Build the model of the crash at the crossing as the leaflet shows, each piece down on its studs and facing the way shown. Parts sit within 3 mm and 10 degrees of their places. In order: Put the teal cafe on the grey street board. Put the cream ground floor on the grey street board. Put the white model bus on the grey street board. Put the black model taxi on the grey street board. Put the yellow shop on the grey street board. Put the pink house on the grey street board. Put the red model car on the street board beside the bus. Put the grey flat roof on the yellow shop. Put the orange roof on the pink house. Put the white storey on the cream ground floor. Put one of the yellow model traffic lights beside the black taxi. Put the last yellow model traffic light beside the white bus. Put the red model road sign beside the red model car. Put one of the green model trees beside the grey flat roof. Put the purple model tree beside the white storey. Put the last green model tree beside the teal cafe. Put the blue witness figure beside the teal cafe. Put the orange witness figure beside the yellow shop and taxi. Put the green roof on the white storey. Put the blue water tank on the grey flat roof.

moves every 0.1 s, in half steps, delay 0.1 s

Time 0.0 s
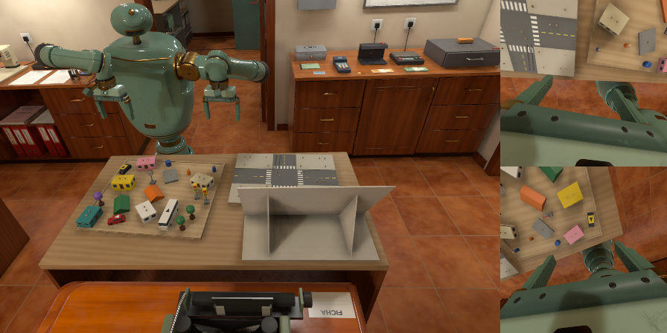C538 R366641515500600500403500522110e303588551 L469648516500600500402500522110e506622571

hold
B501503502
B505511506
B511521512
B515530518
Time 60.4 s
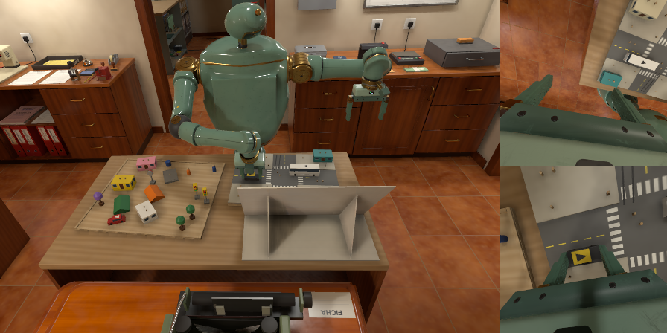C538 R494698486503595531600500491057e429647504 L603648504500600500400500503110e629622565

R499510502
R500512500500500500500
hold
R500502500
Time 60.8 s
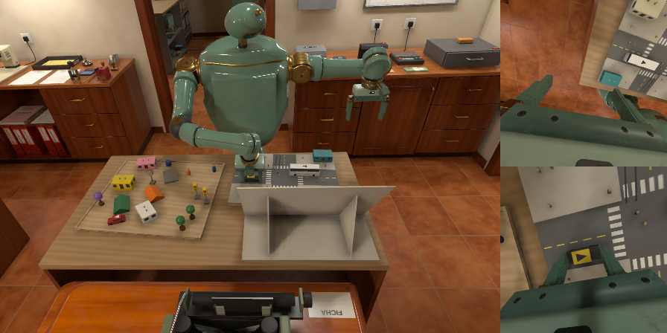C538 R494700486503595531600500491057e429648504 L603648504500600500400500503110e629622565

hold
hold
R500502500500500500514
R500502500500500500513
R500500500
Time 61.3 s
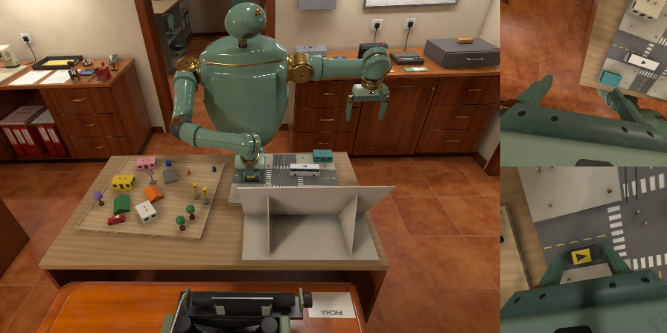C538 R494701486502595531600500491071e430648504 L603648504500600500400500503110e629622565

hold
R498490501
R498476501
R489456501498496499500
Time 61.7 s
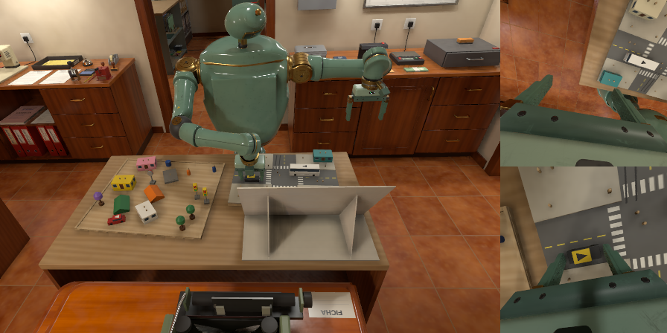C538 R493700486502595531600500491070e429648504 L603648504500600500400500503110e629622565

R473434501498490499500
R446430500498482501500e453458490
R419440500496472501500
R401458501494464500500
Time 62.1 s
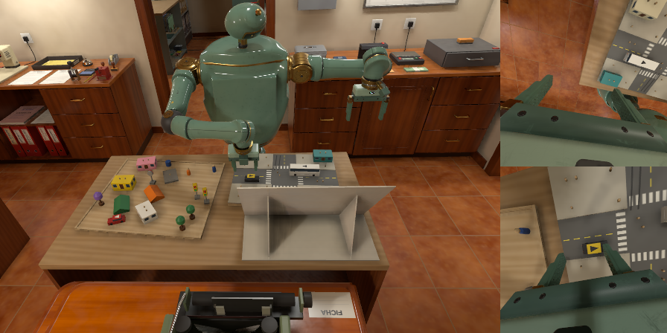C538 R486687486500596529600500501070e423641502 L603649504500600500400500503110e629622565

R394476501494462500500
R392490501494462498494
R393498499494462498500
R393500499494462498500
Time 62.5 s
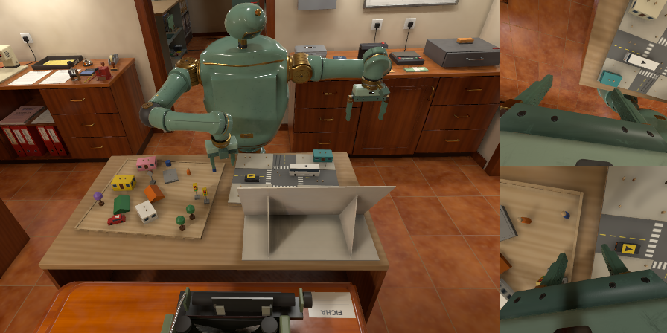C538 R463682486494597522596500528064e405633504 L603648504500600500400500503110e629622565

R393500499494460498500
R392500501494462498500e420482545
R394500501494462498500e422486552
R397500500494462498500
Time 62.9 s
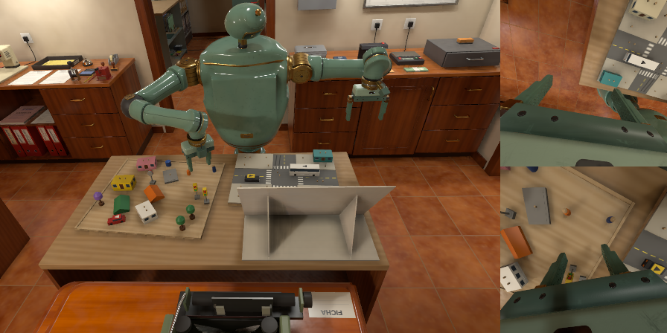C538 R441682486490598515584500554064e386628513 L603648504500600500400500503110e629622565

R397500498495462497500
R397500500497464497500
R397498500497464497500
R399498501495462495500
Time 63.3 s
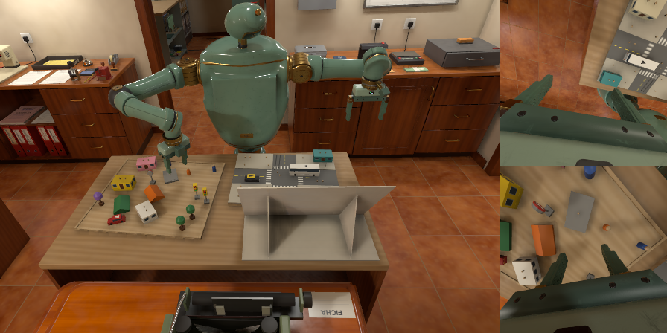C538 R418682486490599509566500575064e371624526 L603648504500600500400500503110e629622565

R397500500495462495500
R397500500497462495500
R399498501497462495500
R399500501497464495500
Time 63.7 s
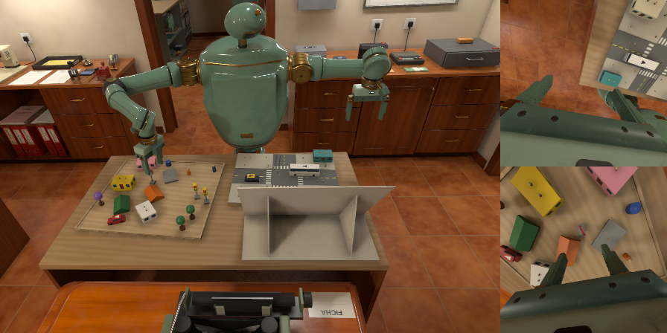C538 R396682486493600503542500591064e361622542 L603648504500600500400500503110e629622565

R399502501497464495500
R399506501500462494500
R403512500500462494500
R419522500499470496500
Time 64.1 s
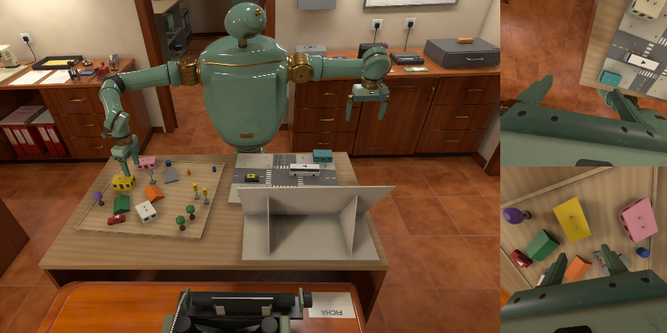C538 R375683486498600501516500599064e356622554 L603648504500600500400500503110e629622565

R444530502499480498500
R468526502500488500500
R487514501
hold
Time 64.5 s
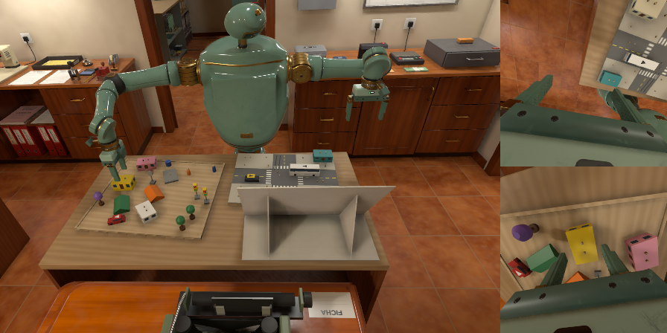C538 R364689487500600500502500600064e355623557 L603648504500600500400500503110e629622565

R502500501500500500500
hold
R500500500
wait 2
R499510502
R499520502
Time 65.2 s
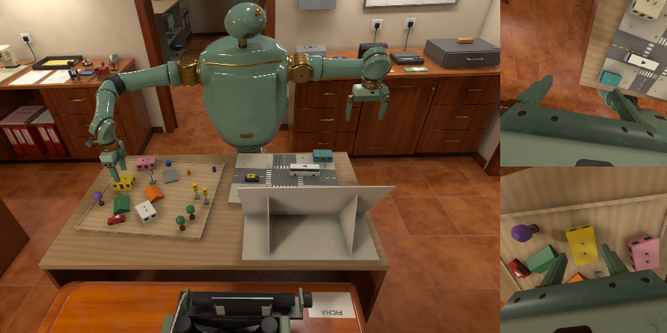C538 R364689487500600500502500600064e355623557 L603648504500600500400500503110e629622565

R498532499
R500540500
R500534500
R500520500
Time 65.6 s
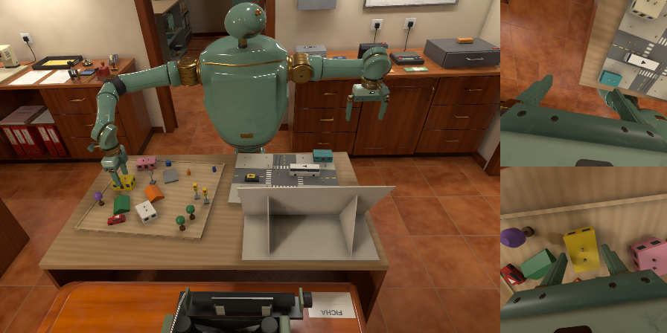C538 R364696487500600500502500600064e355624556 L603648504500600500400500503110e629622565

R500508500
hold
hold
R499498502498500499477
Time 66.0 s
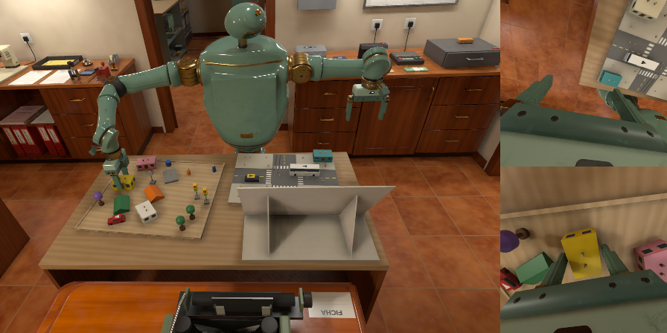C538 R364699487500600500502500600064e355625555 L603648504500600500400500503110e629622565

hold
R500500500500500500500
hold
hold
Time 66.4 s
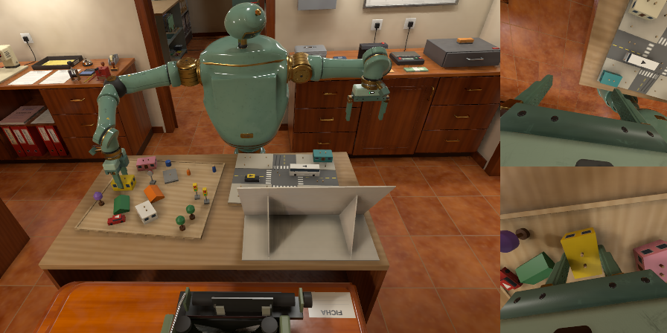C538 R364698487500600500502500600052e355625556 L603648504500600500400500503110e629622565

hold
R499486502
R501466502
R504438499
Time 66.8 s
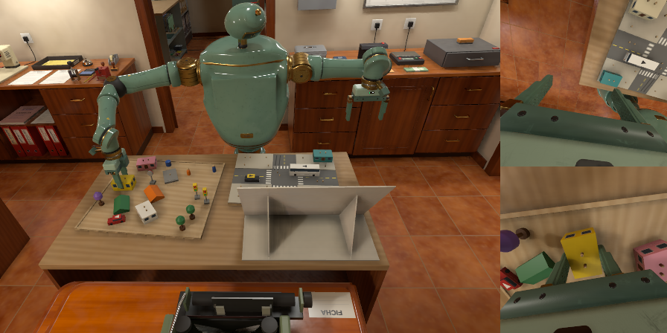C538 R364698487500600500502500600052e355625556 L603648504500600500400500503110e629622565

R513416497
R537412493
R563424489
R587444483500502500500
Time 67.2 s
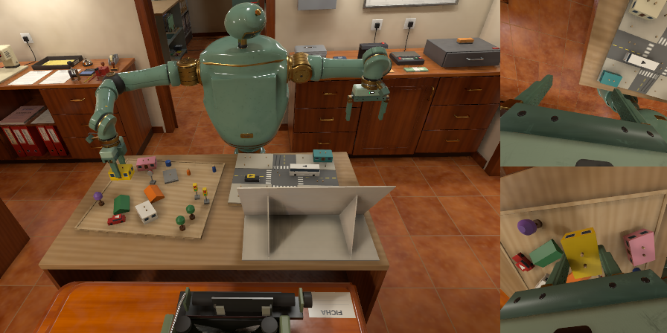C538 R367682486500600500502500600052e355622557 L603648504500600500400500503110e629622565

R600462481
R604480480500502500500
R607490478e526492439
R606496480
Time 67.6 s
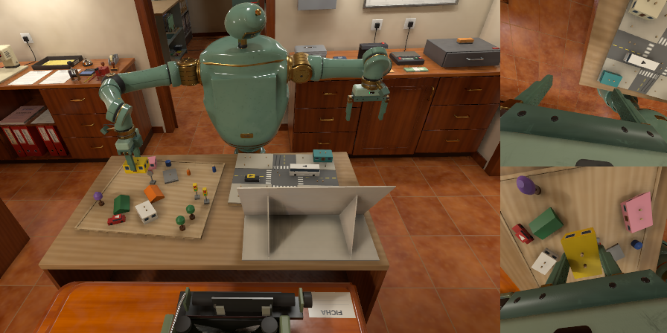C538 R387674481499600500504500600052e358620547 L603648504500600500400500503110e629621565

R606498480501502498500
R606500480
R607500478
R605498478498502499500
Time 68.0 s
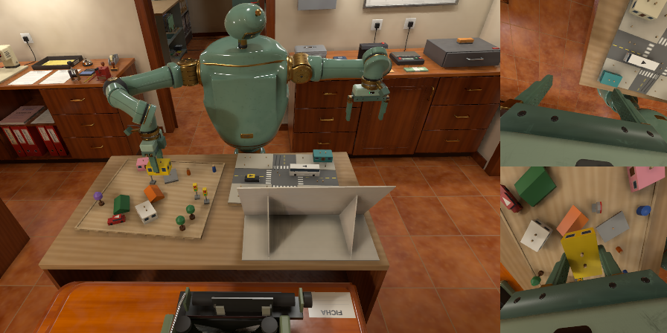C538 R410674477500600500505500600052e366619533 L603648504500600500400500503110e629622565

R606498480
R606498480501502498500
R606498480
R606498480
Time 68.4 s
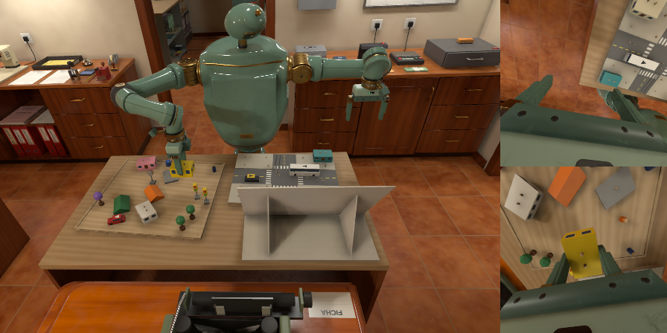C538 R433673472500600500506500600052e379620518 L603648504500600500400500503110e629622565

R606500480498502499500
R607502478
R605504478498502499500
R605514478
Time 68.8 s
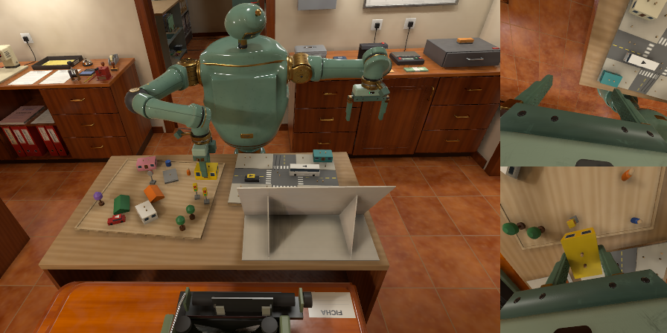C538 R456674467499600501508499600052e396620507 L603648504500600500400500503110e629622565

R600528481499502498500
R587548483
R568562485
R542562490e546546498
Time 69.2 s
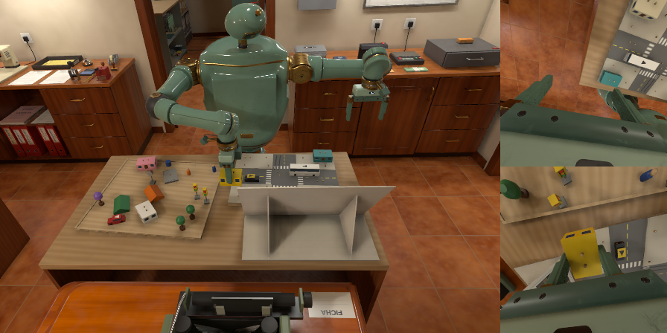C538 R477680462500600501509499600052e416624500 L603648504500600500400500503110e629622565

R518550494
R502528499
R498512499
hold
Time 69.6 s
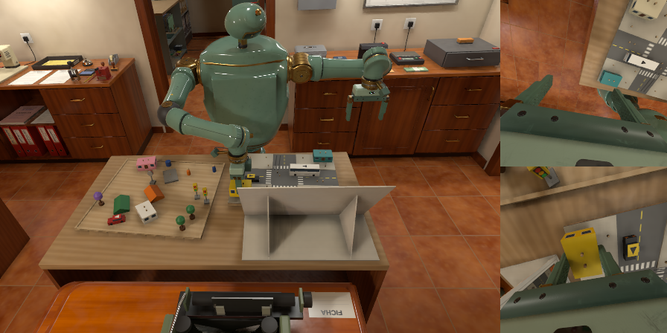C538 R483691461500600500509500600052e423631500 L603648504500600500400500503110e629622565

hold
hold
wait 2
R499506502
R499512502500502500500
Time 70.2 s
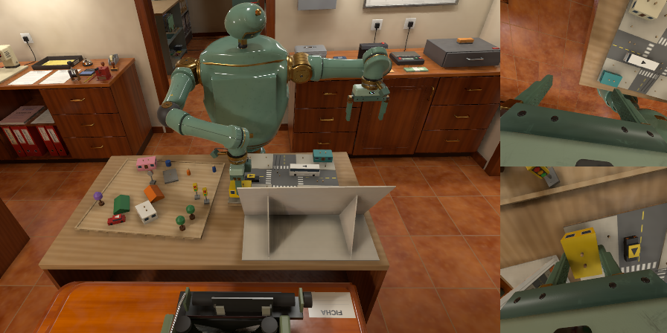C538 R483691461500600500509500600052e422631500 L603648504500600500400500503110e629622565

R498512499
R500508500
R500508500
R499508502
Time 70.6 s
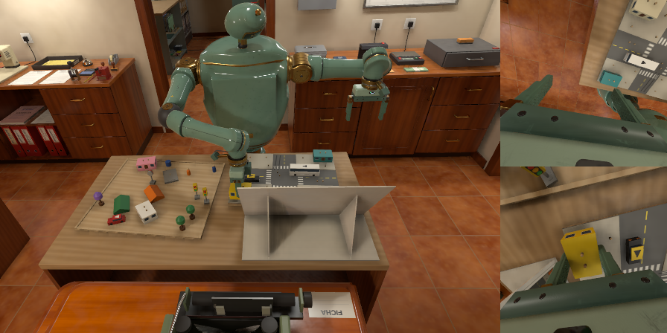C538 R483694461500600500510500600052e423633500 L603648504500600500400500503110e629622565

R499508502
R499512502
R500508500
hold
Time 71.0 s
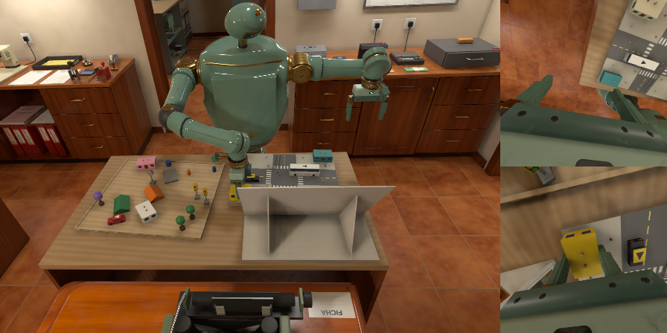C538 R483696461500600500510500600052e423634501 L603648504500600500400500503110e629622565

hold
hold
R500498500500500500500
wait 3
R499500502500500500514
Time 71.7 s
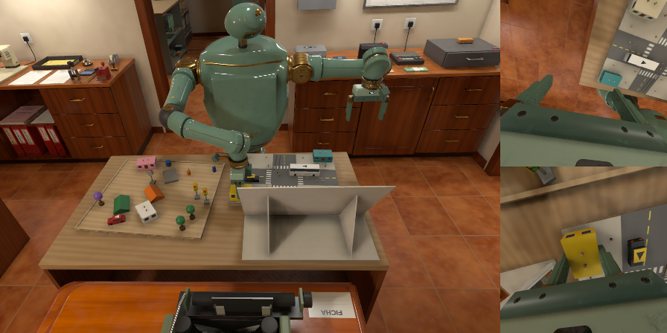C538 R483696461500600500510500600052e423634501 L603648504500600500400500503110e629622565

R499500502500500500513
hold
R498490499
R498476499
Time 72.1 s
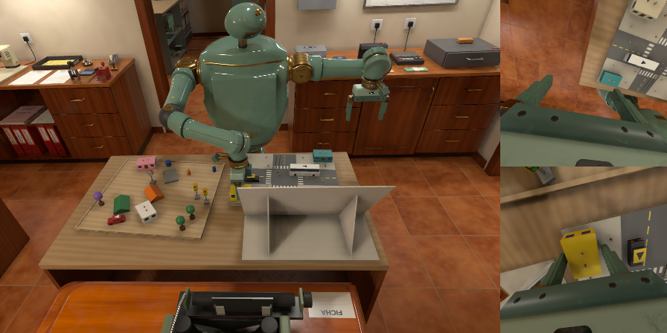C538 R483696461500600500510500600065e423634501 L603648504500600500400500503110e629622565

R495456503
R493442504500502500500
R471442515499510502500
R443454529500520506500
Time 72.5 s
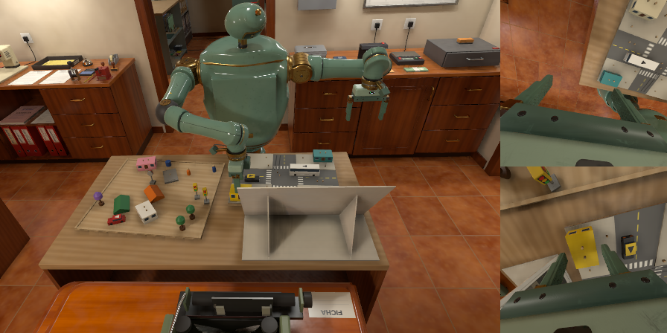C538 R481686461500600500511500599065e421629500 L603648504500600500400500503110e629622565

R419470543504528509500
R404482550503532511526
R399492554505536512500
R397496556505536512500e417500532
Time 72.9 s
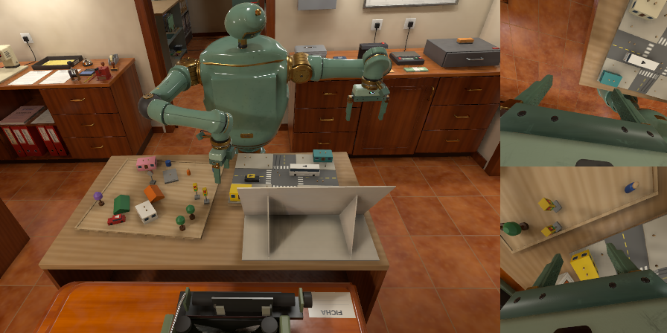C538 R464680470493600501531501595090e406624503 L603648504500600500400500503110e629622565

R397500556507536512500e420504537
R399500554507536512500
R399500556509536513500
R399500556510538511500
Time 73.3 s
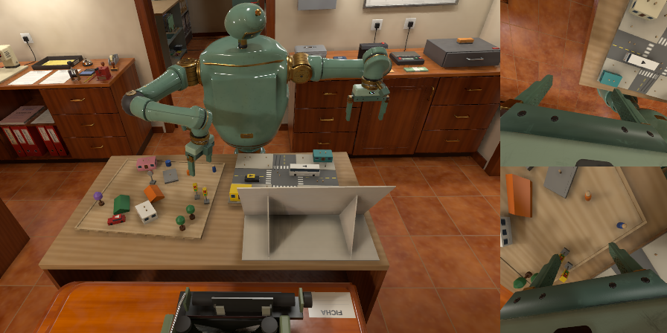C538 R443680482487599508555501583091e389624511 L603648504500600500400500503110e629622565

R399500556510538511500
R399500556510536509500
R401500557510536509500
R400500559510536509500
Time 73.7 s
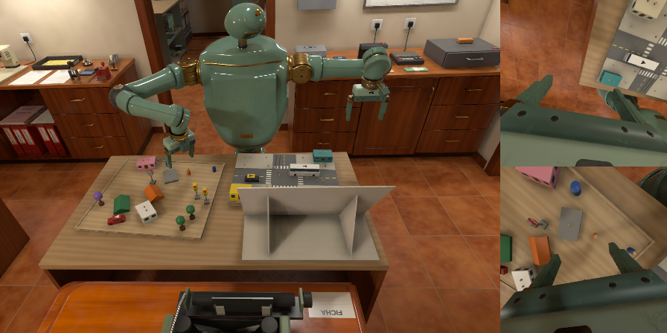C538 R422680494484597518575500566091e373623524 L603648504500600500400500503110e629622565

R402500557510536509500
R401500557513536507500
R402502557513536507500
R402506557513536505500
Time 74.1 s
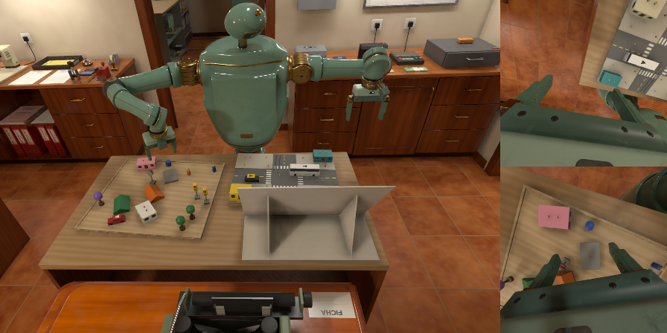C538 R401680506486595530590500544091e361622541 L603648504500600500400500503110e629622565

R405516554511534505500
R412528552511532505500
R434538539510524503500
R461542523506516502500
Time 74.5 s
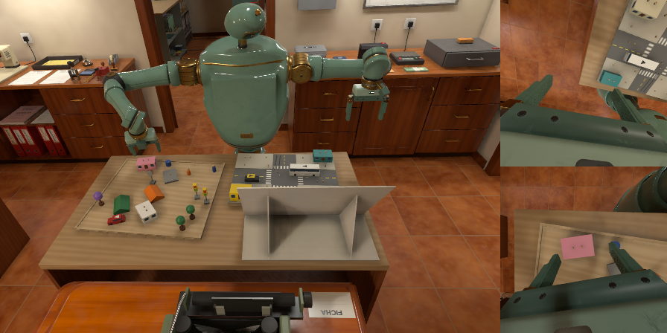C538 R382684518492591540598500521091e354622558 L603648504500600500400500503110e629622565

R483532510
R495516503
hold
hold
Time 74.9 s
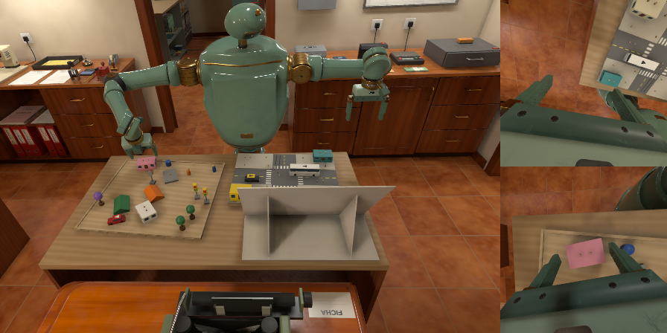C538 R379690520494591541599500516091e354623561 L603648504500600500400500503110e629622565

hold
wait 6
R501510502
R501522502
R502532501
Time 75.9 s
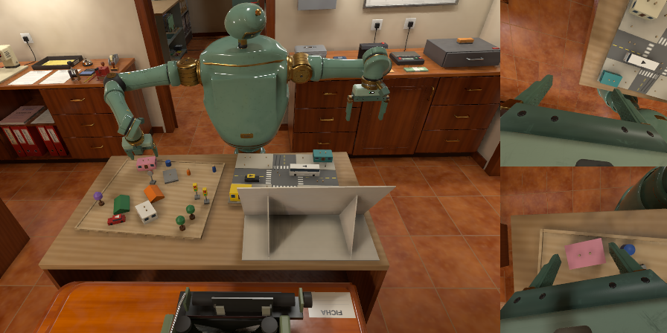C538 R379691520493591541599500516091e354624561 L603648504500600500400500503110e629622565

R500538500
R499532502
R499520502500500500500
R500508500
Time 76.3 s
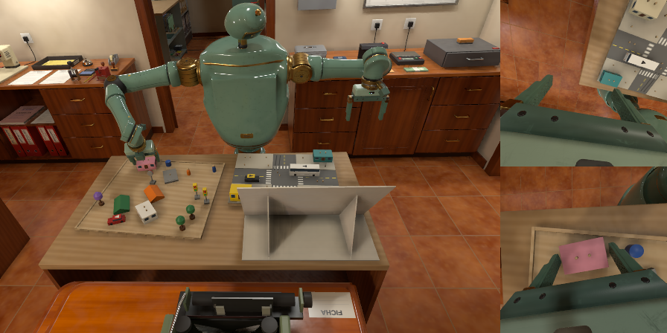C538 R379698520493591542599500516091e354626559 L603648504500600500400500503110e629622565

hold
hold
R500500500500500500477
hold
hold
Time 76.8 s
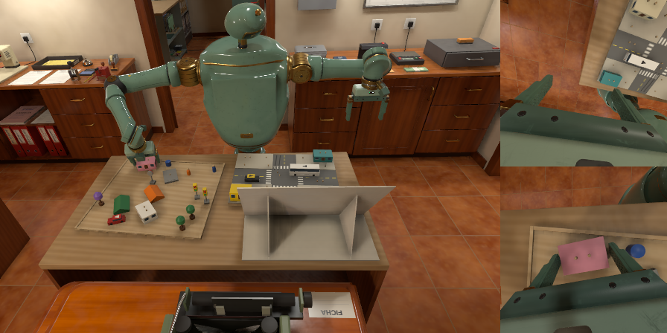C538 R379699520493591542599500516082e354626559 L603648504500600500400500503110e629622565

hold
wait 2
R500486500
R504470501
R520452503
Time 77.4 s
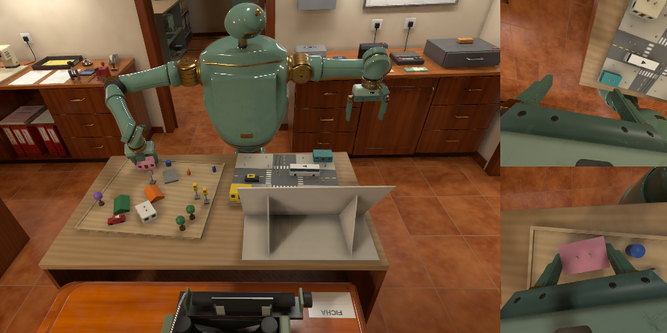C538 R379698520493591542599500516078e354626559 L603648504500600500400500503110e629622565

R540442504500502500500
R569452505500506500500
R592472505502506501500
R604488506502506501500
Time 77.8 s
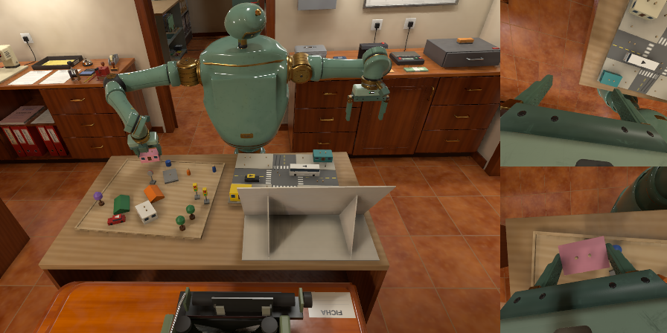C538 R388688520494591541599500514078e354624558 L603648504500600500400500503110e629622565

R608496507501508498500
R608500507501508498500
R608500507501508498500
R608500507501508498500
